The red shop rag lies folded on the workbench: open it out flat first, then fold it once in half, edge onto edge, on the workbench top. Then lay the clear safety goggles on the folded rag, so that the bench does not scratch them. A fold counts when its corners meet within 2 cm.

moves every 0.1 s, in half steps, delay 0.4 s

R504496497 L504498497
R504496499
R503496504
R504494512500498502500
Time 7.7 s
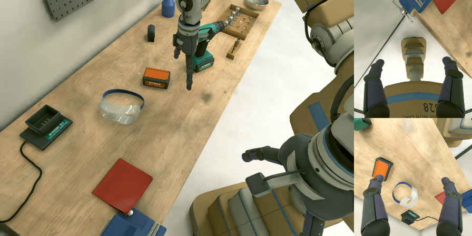C556 R517626381500600500527500404126t500426646i500574647e561533406 L545584268500600500473500596126t500575646i500426647e591518236

R504490518501496504500
R506488525501494504500
R507486533501492506500e520494511
R507486539503492506500e524492515
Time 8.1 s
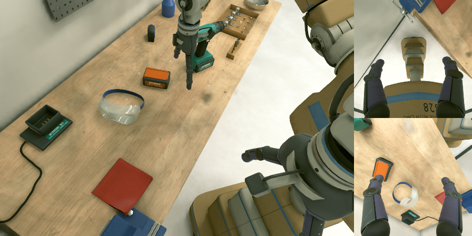C556 R517625382500600500528500404126t500426646i500574647e561533406 L544584268500600500473500596126t500575646i500426647e591518236

R510488543503490506500e529498520
R512490545501488506500e531504522
R515492548499484506500e538506527
R521496550499482506500e538510529
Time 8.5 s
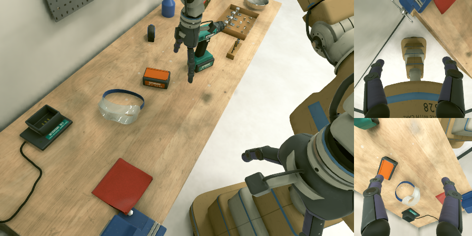C556 R517623388496600500532501405126t500426646i500574647e565533409 L544584268500600500473500596126t500575646i500426647e591518236

R524500545499482506500
R526506539499478506500 L506500497
R529514534497474506500
R530522526495470505500e536536529
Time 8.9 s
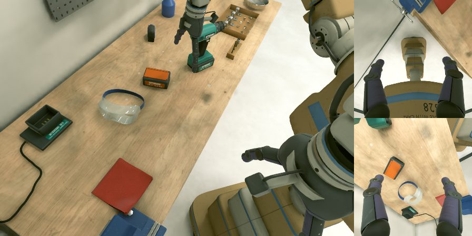C556 R519622399492600499542502409126t500426646i500574647e573533415 L544584268500600500473500596126t500575646i500426647e591518236

R528528514495466505500e530544528
R527534504495462505500e524552527
R523536493493460507500e519554524
R519540479491454507500e513558520
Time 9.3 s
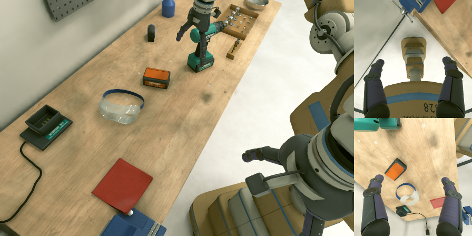C556 R524625407488599494557502418126t500426646i500574647e583537422 L545584268500600500473500596126t500575646i500426647e590518236

R514540468491448509500e504560516
R510540458493446509500e495556511
R503536451495442511500e487554508
R499530446496438515500e480554503
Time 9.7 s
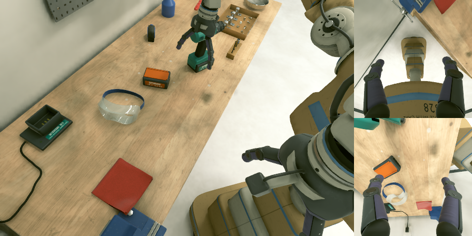C556 R529633407486598485578501437126t500426646i500574647e589547427 L545584268500600500473500596126t500575646i500426647e590518236

R496524442496436517500e475546497
R494520442498436516500e469536494
R490516445500434518500e462530491
R487508447503432520500e460522489
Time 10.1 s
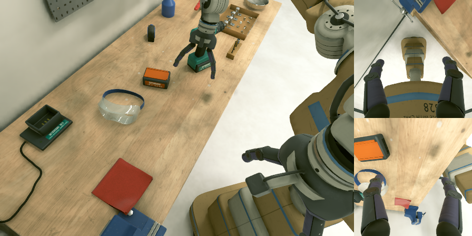C556 R530642398488596475596505474126t500426646i500574647e589559430 L545584268500600500473500596126t500575646i500426647e590518236

R488502453507434519500e460514487
R487496461509436521500e464508487
R486492470511440521500e466502487
R485490476511442519500e468504486
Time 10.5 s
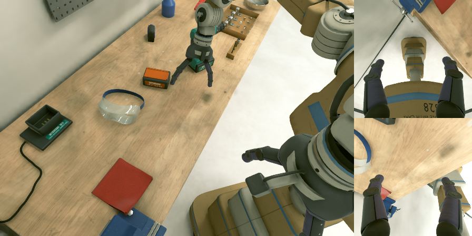C556 R527646386490594469596517521126t500426646i500574647e583567429 L545584268500600500473500596126t500575646i500426647e591518236

R485488482513446518500e470488486 Le501502506
R484484490515448518500e472478486 Le503502508
R481478497517446520500e476472485
R482476502519448518500e476470485
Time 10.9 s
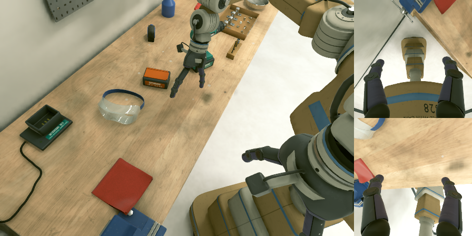C556 R524646378490595471573527563126t500426646i500574647e576569426 L544584268500600500473500596126t500575646i500426647e590517236

R486480504518460514500e480474489 Le499508508
R489482506516468512500e486478490
R489482510514472510500e491480493
R493482509511476509500e493478493
